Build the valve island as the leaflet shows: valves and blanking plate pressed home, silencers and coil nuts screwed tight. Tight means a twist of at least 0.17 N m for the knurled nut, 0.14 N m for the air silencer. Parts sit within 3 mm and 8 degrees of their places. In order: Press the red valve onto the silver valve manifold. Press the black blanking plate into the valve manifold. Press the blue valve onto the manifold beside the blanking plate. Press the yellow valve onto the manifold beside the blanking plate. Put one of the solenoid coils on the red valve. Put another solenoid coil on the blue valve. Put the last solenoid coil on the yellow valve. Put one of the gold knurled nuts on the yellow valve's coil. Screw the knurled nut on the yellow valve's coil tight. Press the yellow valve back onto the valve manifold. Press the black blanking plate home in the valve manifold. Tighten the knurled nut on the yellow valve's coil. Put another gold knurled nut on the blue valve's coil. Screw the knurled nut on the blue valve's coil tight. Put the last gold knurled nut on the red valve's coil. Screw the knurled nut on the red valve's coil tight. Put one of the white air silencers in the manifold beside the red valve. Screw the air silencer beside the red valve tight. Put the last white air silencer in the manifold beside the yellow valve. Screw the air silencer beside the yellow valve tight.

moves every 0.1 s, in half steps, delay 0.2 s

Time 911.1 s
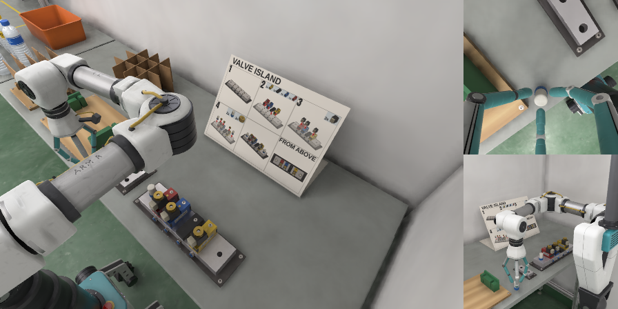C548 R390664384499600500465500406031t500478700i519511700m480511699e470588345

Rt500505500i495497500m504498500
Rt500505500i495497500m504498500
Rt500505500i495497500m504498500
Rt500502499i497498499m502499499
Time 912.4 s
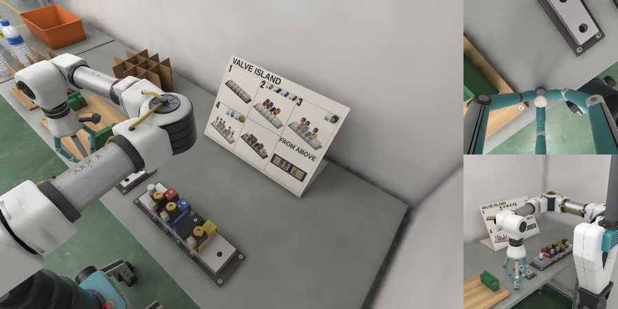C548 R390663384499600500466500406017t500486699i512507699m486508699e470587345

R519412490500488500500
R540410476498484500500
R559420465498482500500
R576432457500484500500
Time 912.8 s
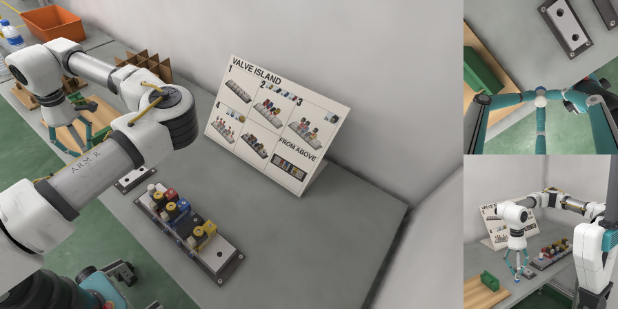C548 R394650382499600500472500404017t500486699i512507699m486508699e473580342

R584442456500484500500
R588450454500486498500
R590458454498484498500e560486410
R590470450498484498500
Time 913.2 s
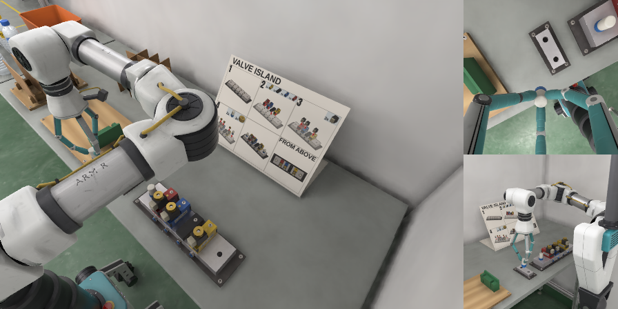C548 R409639374499600500482500402017t500486699i512507699m486508699e484576328

R590478448498482500500
R591484446498480498500
R596482449500478498500i486493495
R596482449500478498500
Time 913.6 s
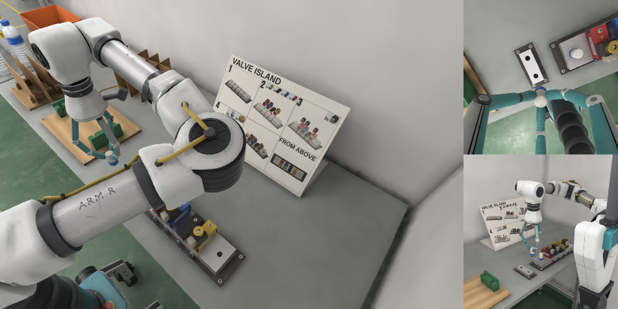C548 R425634365499600500493500400017t500486699i512507699m486508699e494576311

R596484447500478500500
R593488445498478500500
R593490443498478498500
R589492442500478498500m514491494
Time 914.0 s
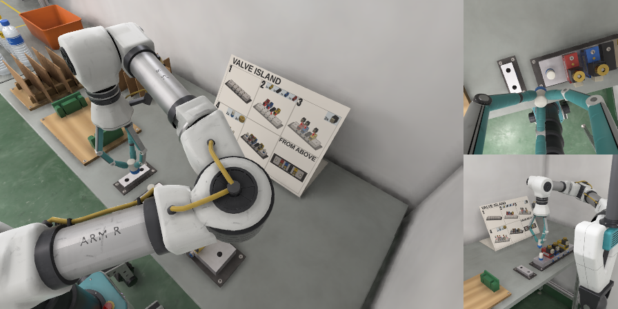C548 R443632355499600500506500400017t500486699i512507699m486508699e501578291

R587496436500478498500
R584498432500478498500
R584498430498478498500t500508498i488494496m512493496
R582498428498478498500t500506498i490495496m510495496
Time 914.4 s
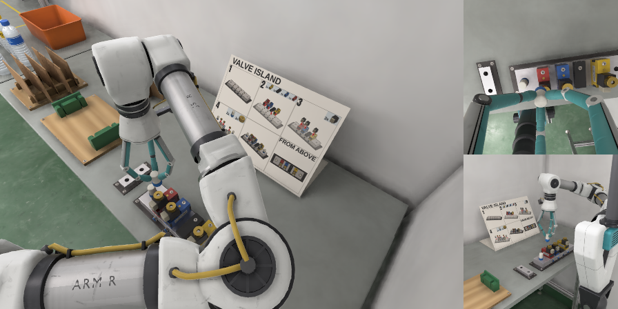C548 R459631344499600500520500402017t500486699i512507699m486508699e503581270

R582496428500478500500
R580498427500480500500
R578500427500478498500
R578504425498478498500
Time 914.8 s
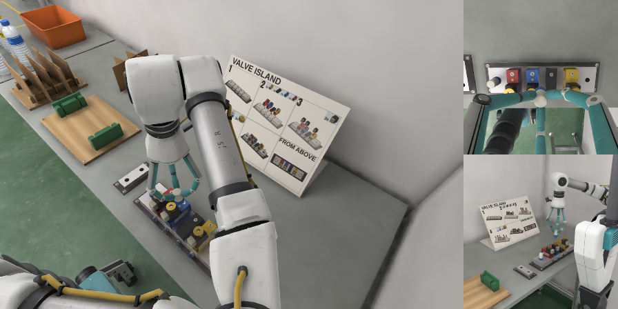C548 R474631331499600500533500406017t500486699i512507699m486508699e501584250

R578508425498476498500
R572526429500480498500
R565546438500484498500
R546572456500490498500
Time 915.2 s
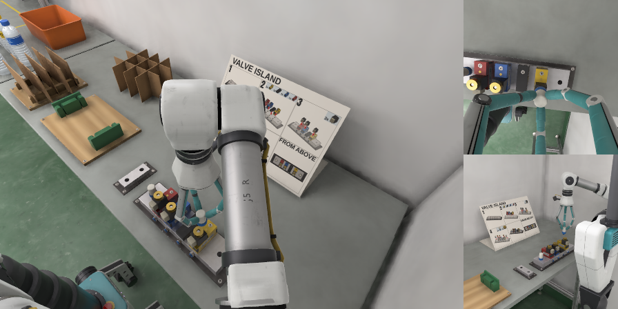C548 R489633318499600499546500411017t500486699i512507699m486508699e495585233

R528588473
R511584489500496500500
R502566496
R496536498
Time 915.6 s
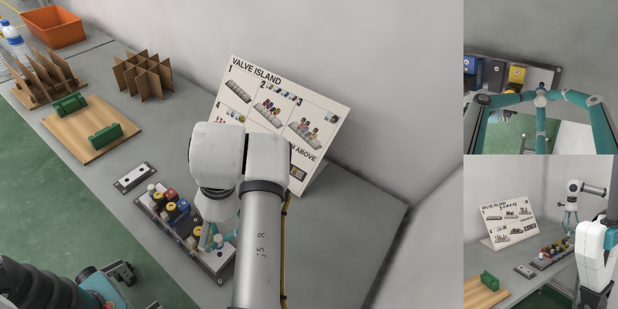C548 R495648311500600499550499413017t500486699i512507699m486508699e491588224

hold
R496500500
hold
hold
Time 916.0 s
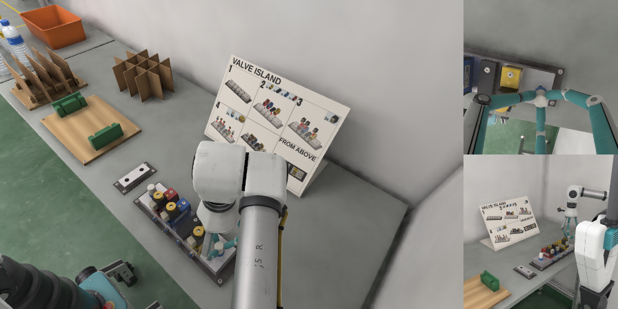C548 R495653311500600499551500414017t500486699i512507699m486508699e490588223

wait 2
R496500500
R496502500
R496504502498500500500
R496504502
R496504502
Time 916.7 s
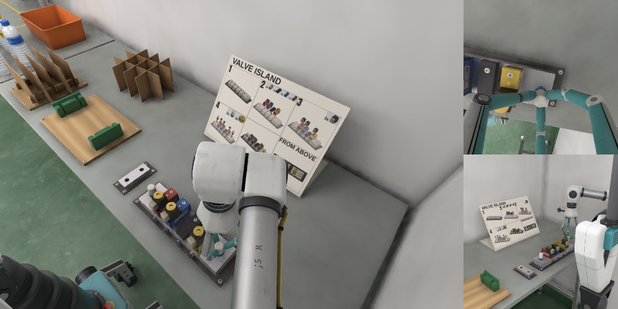C548 R495653311500600499550499414017t500486699i512507699m486508699e490588223

hold
R496500498
R498500498
R498500500
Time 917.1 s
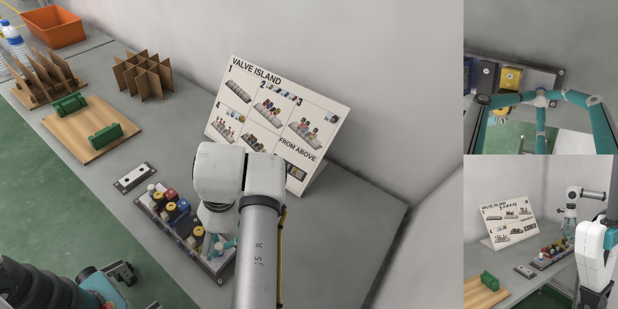C548 R495654311499600499550499414017t500486699i512507699m486508699e491589224

R498500500
R496502500
R496502500
hold
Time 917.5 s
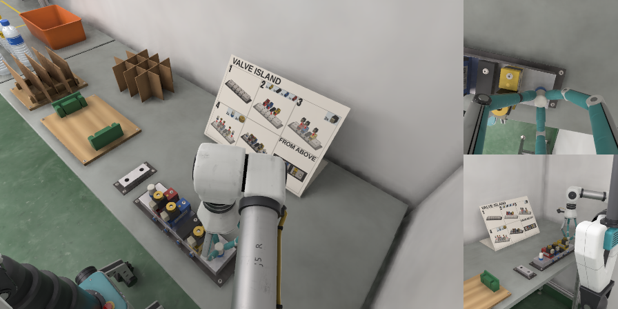C548 R495655311499600499551499414017t500486699i512507699m486508699e490589224

R496500500
R496500500
R498502500
R498502498i491494497m510494497
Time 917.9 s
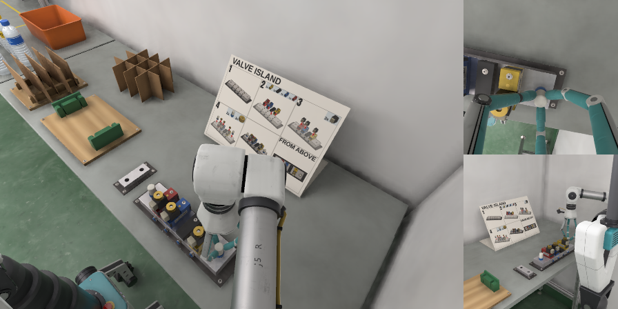C548 R495655311499600499550499414017t500486699i512507699m486508699e490589224

hold
R498500500
R496500500t500508498i489494496
R496502500
Ri488494496m511494497
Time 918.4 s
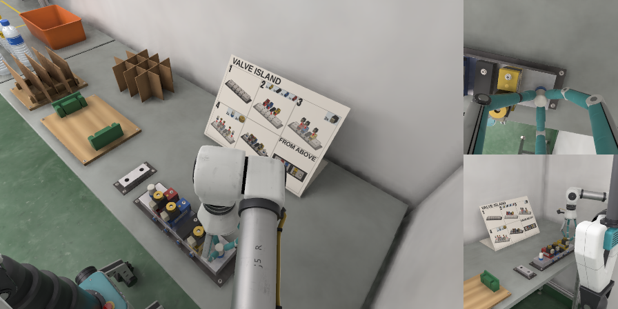C548 R495656311499600499550499414017t500486699i513507699m486508699e490589224

R498498500t500509497i486493495m513493495
Ri486492495
R496498500m513492495
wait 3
R496498498500502500500t500510497i486492494
R496498498500508500500
R496498498500516500500
R496498500500526500500
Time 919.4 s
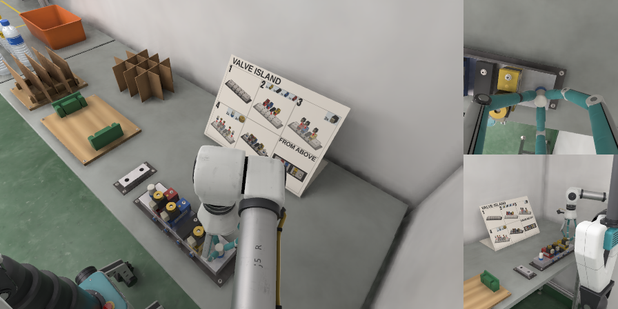C548 R495656311499600499549499413017t500486699i513507699m487508699e490589224

R498498500500534500500
R498498500500538500500i484494495m512491495
R498498500500540500500
R498498500500542500500
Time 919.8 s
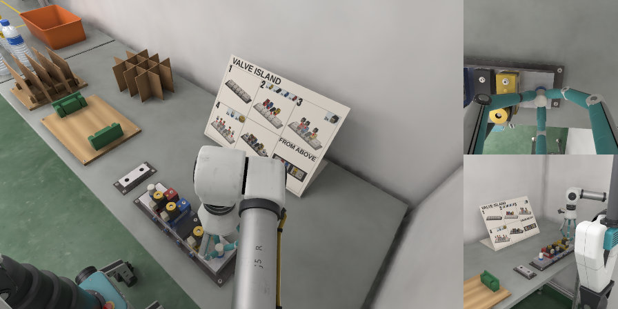C548 R495656311499600499532499405016t500486699i513506699m487509699e490589224

R498498500500542500500
R498498500500542500500
R498498498500540500500
R498498498500540500500
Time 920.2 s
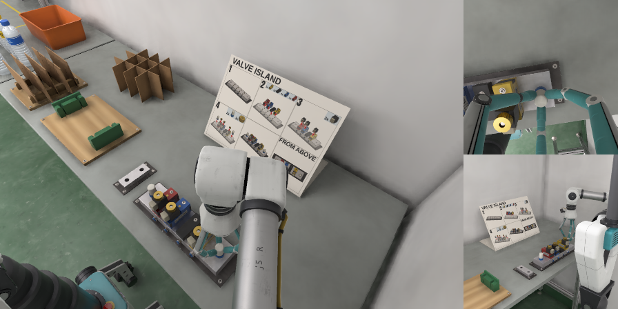C548 R495656311498600499507499400016t500486699i513507699m487509699e490589223

R498498498500542500500
R496498500500542500500
R496498500500542498500i484495494m512490495
R496498498500540498500
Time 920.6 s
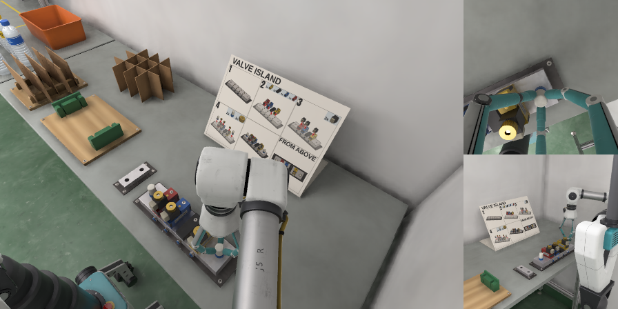C548 R495656311498600499482499402016t500486699i513506699m487508699e490589223

R496498498500540500500
R496498498500540500500
R496498498500538500500
hold
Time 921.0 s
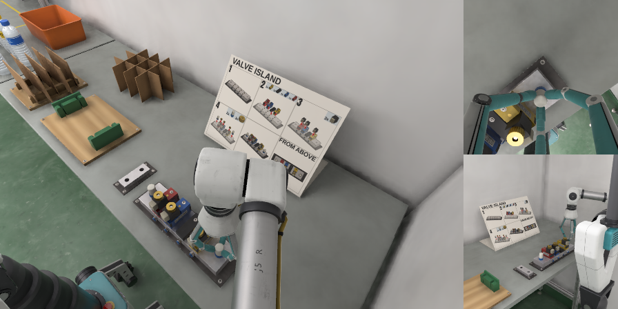C548 R495656311498600500458499409016t500486699i512507699m486508699e490589223

R496498500500512500500
hold
hold
Rt500509497i486495495m511492495
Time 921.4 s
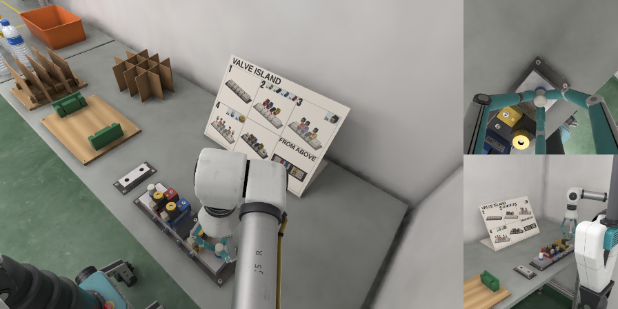C548 R495656311498600500448499415016t500486699i512507699m486508699e490589222

Rt500504499i494498498m505496498
Rt500499500i501500500m499500500
Rt500499500i501501500
Rt500499500i501501500m499501500
Rt500498500i501501500m498501500
Rt500497500i503502500m497502500
Rt500497500m498501500
Rt500498500
Ri501501500
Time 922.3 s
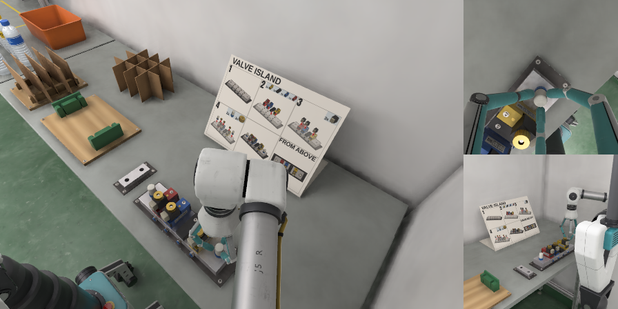C548 R495656311498600500448499415026t500481699i517509700m483510699e490589223

R498498500500498500500t500499500
R498498500500474500500
R496498500500440500500m499501500
R496496500500414500500
R496498500500402500500
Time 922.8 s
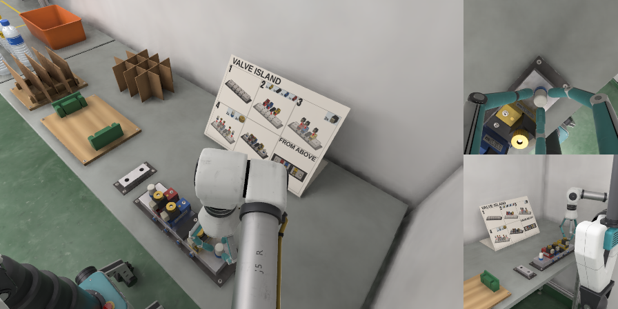C548 R495656311498600500461499408028t500479699i518510700m482510699e490589223

R498498500500400500500
R498498500500398500500
R496496500500412498500
R494498501500432496500
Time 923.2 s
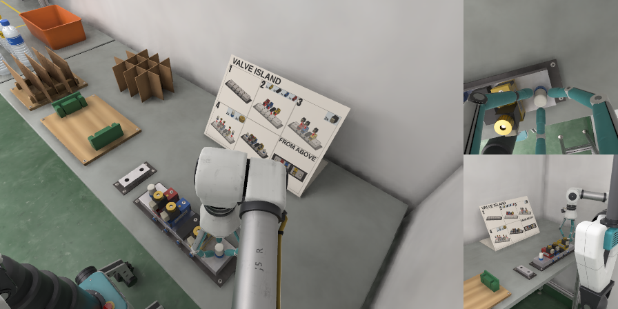C548 R495656311499600499521499402029t500479699i518510700m482511699e490590223

R494498501500460496500
hold
R496498500
hold
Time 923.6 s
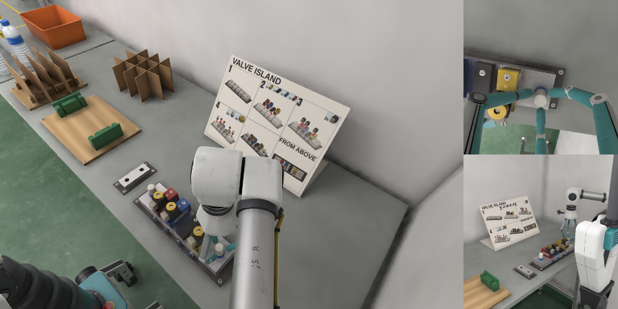C548 R495656311501600498550498413029t500479699i518510700m482511699e490590224

R496498498500500500500
Rt500501500i499500500
Rt500505500i495498500m503498500
hold
Rt500505500i496497500m503498500
Rt500501500i500499500m503498501
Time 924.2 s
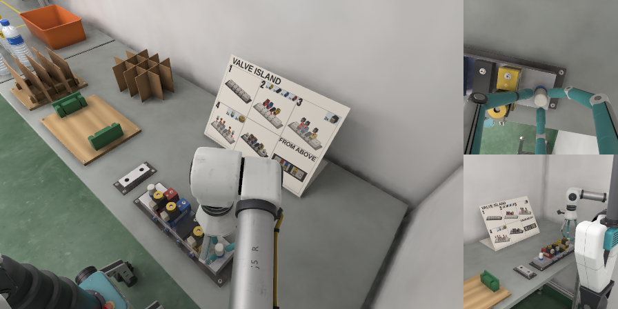C548 R495656311501600498550498413024t500483699i515509700m483510699e490590223

R498498500500528500500t500499500m503498501
R498498500500568500500m504498500e498492496
R498498500500600500500m505497500
R496498502500614500500t500503499i496499499m503498499
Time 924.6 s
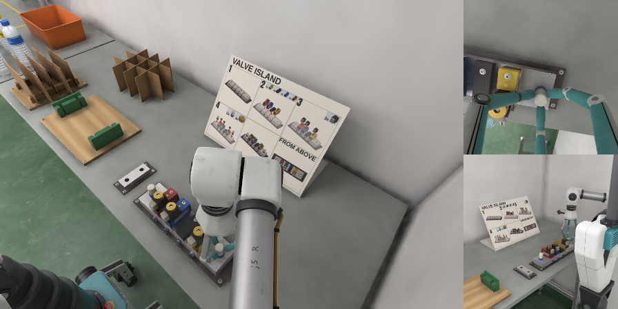C548 R495656311501600498542498409021t500483700i515508700m487508700e490590223

R496498502500616500500t500507498i491496497m507495497
R498498502500616500500t500511496i486493495m512491494
R498498500500588500500t500509497i488493495m511492495
R498496500500550498500t500507498i490494496m509492496
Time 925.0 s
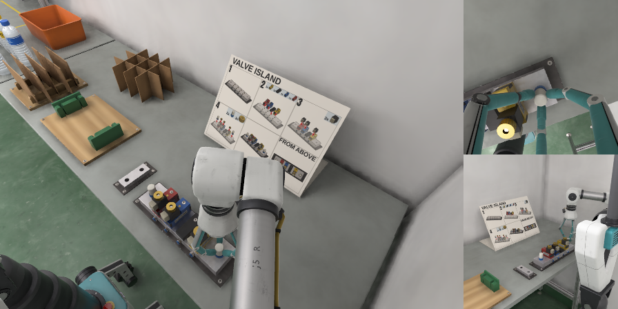C548 R495657311499600498475498403018t500484699i514508700m489508700e490589224

hold
Ri490495497
R498496500500500500500m510492496
hold
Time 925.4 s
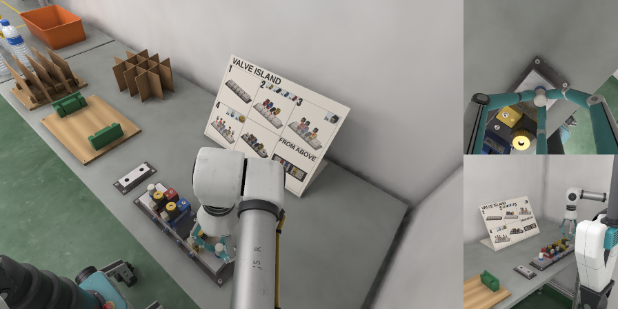C548 R495657311499600498447498415017t500484699i513507699m489508700e490589224

Rt500503499i495497498m504496498
Rt500499500i500500499m499500500
Ri501500500
Rt500498500i502501500m499501500
Rt500498500i502501500m498501500
Rt500497500i503502500m497501500
Rt500499500i502501500
Rt500499500m496501500
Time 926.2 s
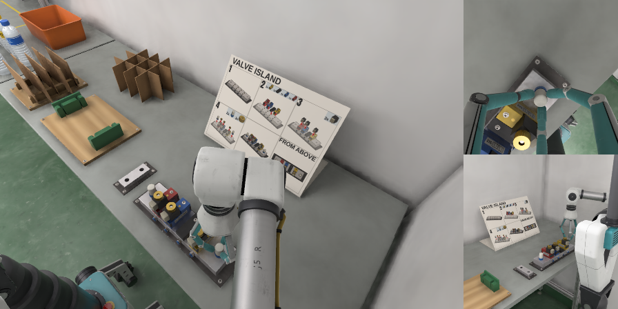C548 R495656311499600499447498415023t500481699i516509699m486510700e490589224

R496498500500474500500i501501500
R496498500500440500500
R496498500500412500500t500499500
R498496500500400500500
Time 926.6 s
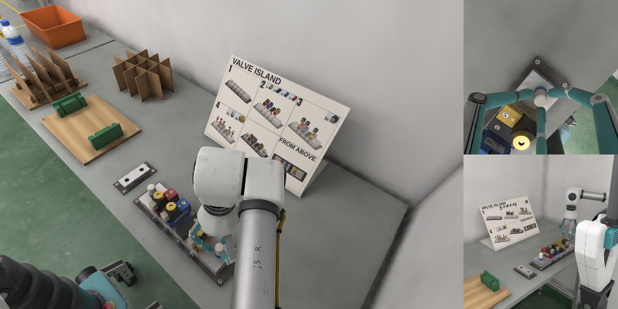C548 R495657311499600498454498411028t500480699i518510699m482511700e490589224

R498496500500396500500m500499499
R498496500500396500500
R496498500500412500500
R496498500500434500500
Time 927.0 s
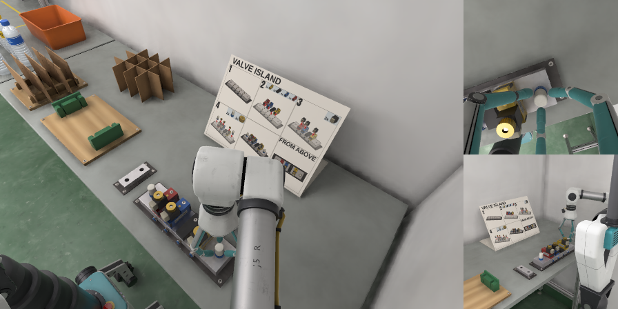C548 R495656311500600498513498401029t500479699i518511700m482511699e490590224

R496498500500462500500
R498498500500482500500
hold
hold
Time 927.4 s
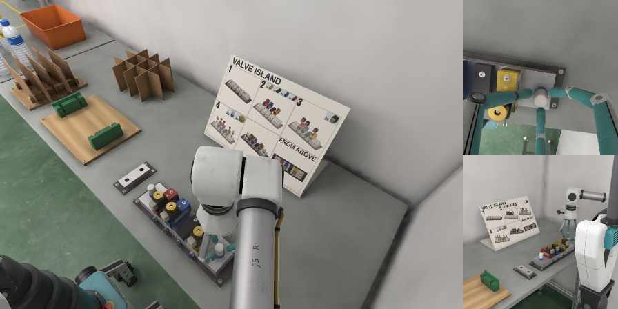C548 R495657311500600498549498413029t500479699i518511700m482510699e490590224

hold
Rt500503500i497498500m503499500
Rt500504500i496497500m503498500
Rt500504500i496498500m503498500
Rt500504500i496498500m503498500
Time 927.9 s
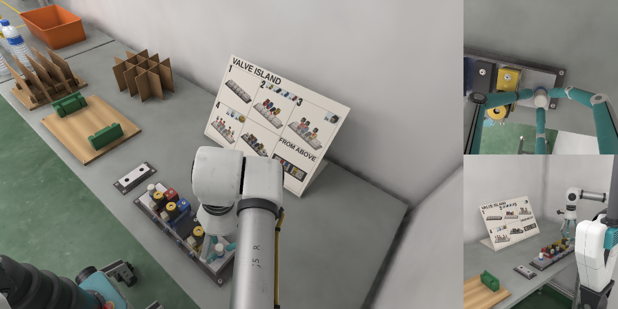C548 R495657311500600498550498413024t500482699i516509700m484509699e490590224

Rt500504500i495498500m503498500
Rt500499500i499500500m504498500
Rt500503499i495497498m504498499
Rt500507498i490494496m508495497
Rt500509497i488493495m510495496
Rt500507497i490494496m509495496
R496496500500512498500t500507498
R496496500500548498500
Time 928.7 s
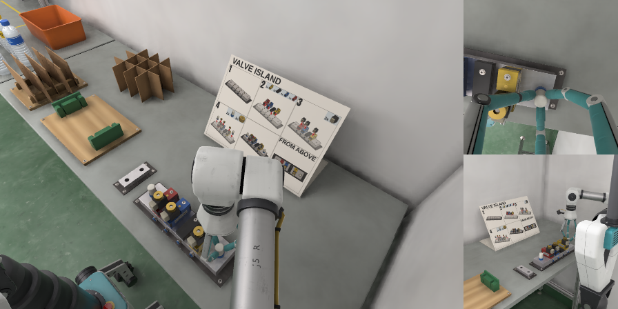C548 R495657311500600498550498413017t500485699i513507699m487507699e490590224

R496496500500584500500m508495497
R496496500500608500500
R498498500500616500500
R498498500500616500500i489496496m508494497
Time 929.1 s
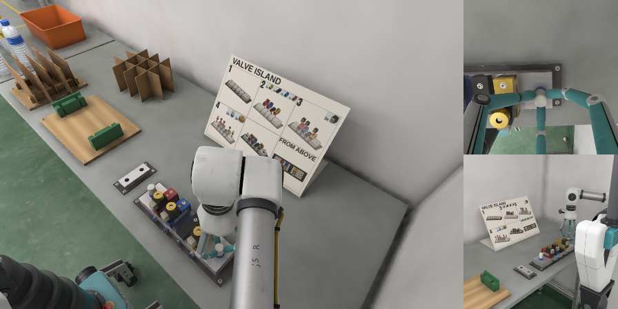C548 R495657311500600498511498401017t500485699i514507699m487508699e490590224

R496498498500606500500
R496496498500570500500i488495496m508493497
Rt500508498
R496496500
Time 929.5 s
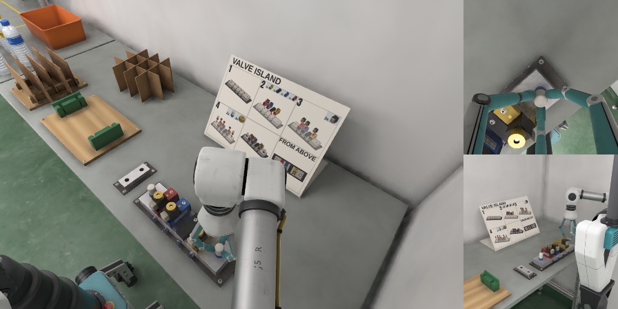C548 R495657311498600499450498413017t500485699i513507699m487508699e490590224

Rt500508497i488496496
hold
Rt500505499i492497498m506496498
Rt500501500i498499500m501499500
Rt500499500i501500500m499500500
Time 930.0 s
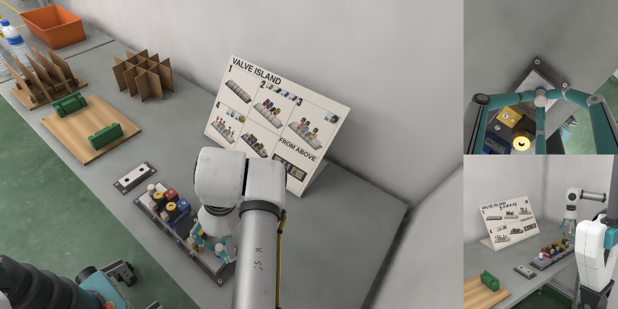C548 R495657311498600498447498415020t500483699i515507700m486508699e490590224

Rt500499500i501501500m499501500
Rt500498500i501501500m498501500
Rt500498500i502501500m498501500
Rt500497500i502501500m498501500
Ri502502500m498501500
R498498500
Rm499501500
R498498500500490498500
R496498500500458498500
R496498500500426500500m499500500
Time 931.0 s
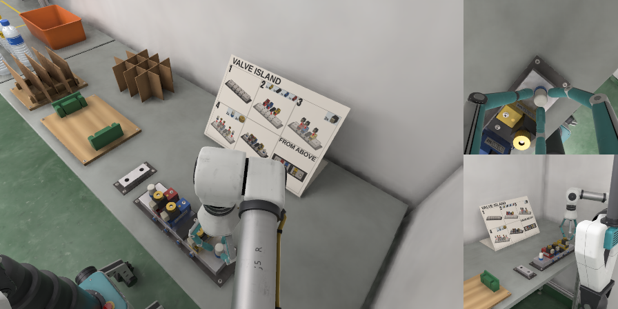C548 R495657311498600499448498415028t500480699i518510700m483510699e490590224

R496496500500404500500
R498496500500398500500
R498498500500396500500
R498498500500402500500
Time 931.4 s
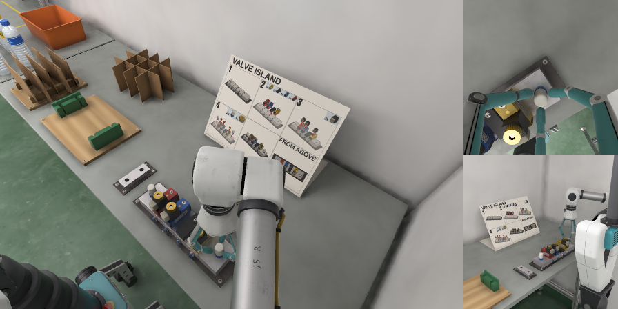C548 R495657311499600498489498401028t500480699i518510700m482510699e490591224

R496498500500422500500
R496498500500446500500
hold
hold
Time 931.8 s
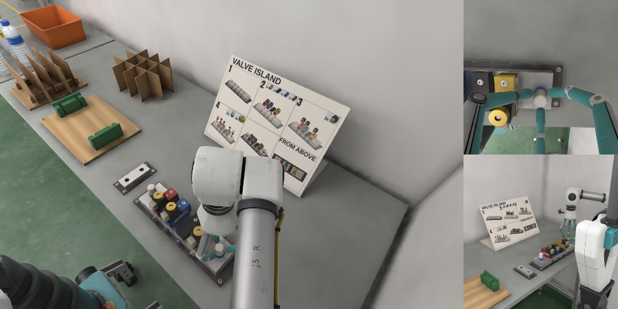C548 R495657311500600498543498410028t500480699i518510700m482510699e490591224

R498496500500498500500
hold
hold
R496498500t500504500i496498499m503498500
Rt500505500i495497499m504498500
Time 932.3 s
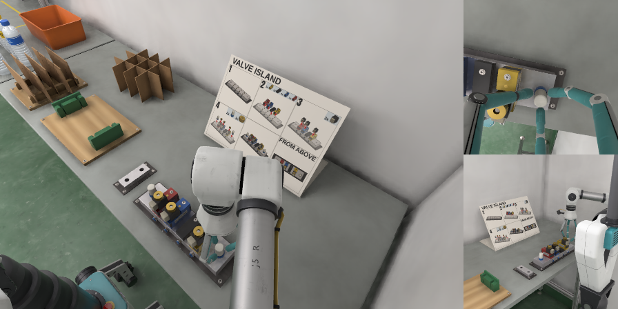C548 R495657311500600498550498414028t500480699i518510700m482510699e490591224

Rt500505500m504498500
Rt500505500i496498500m504498500
R496498500500512500500t500499500i500501500m504498500
R496498500500548500500t500502499i498499499m502499499
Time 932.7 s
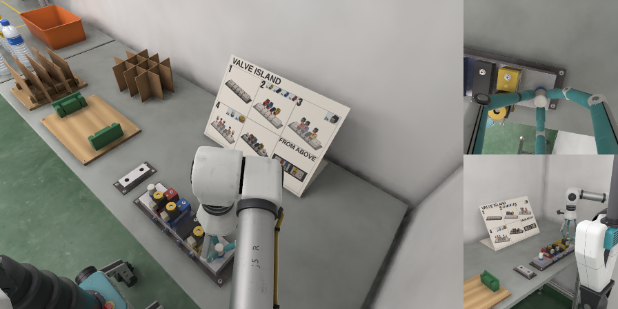C548 R495657311500600498550498414019t500484700i514508699m486508700e490591224

R498498500500584500500t500506498i492495497m507496497e495490492
R498496500500608498500t500509497i488494496m510494496
R496496498500616498500i489496497
R496496498500618498500
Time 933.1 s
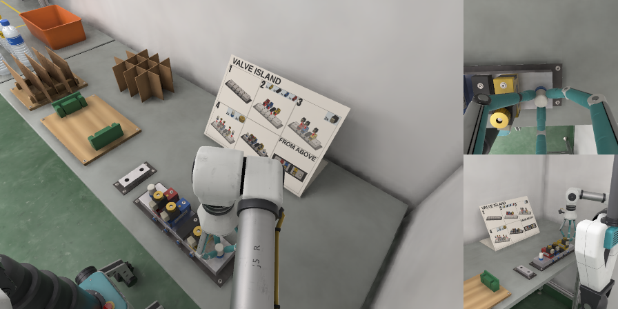C548 R495657311500600498511498401018t500485699i514507699m487508699e490590224

R498496498500606500500m509493497
R496496498500570500500i488496496m509493496
Rm509492496
Rt500509497i488497496
